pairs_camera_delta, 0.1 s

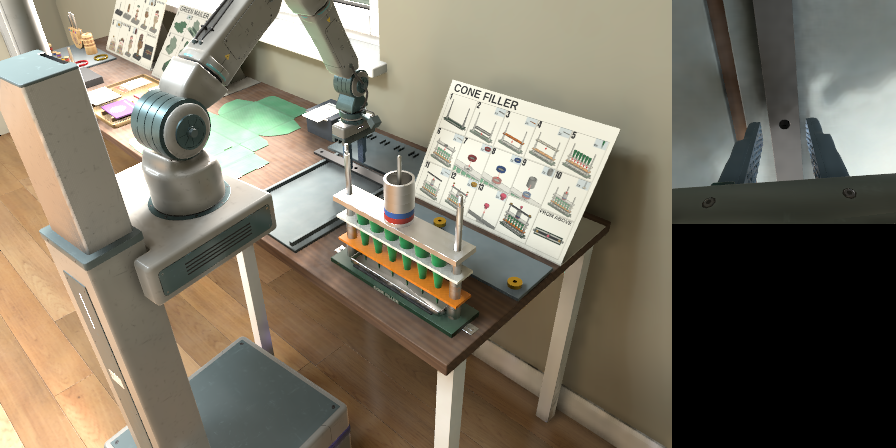R 52 -170 1582, 7 81 58, -74 43 -52, 37. Base. Camera 832, -7 -81 -58

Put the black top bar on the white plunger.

position x=+1 y=+12 z=+8 | base forward=+0 left=+0 turn_left=+0.0
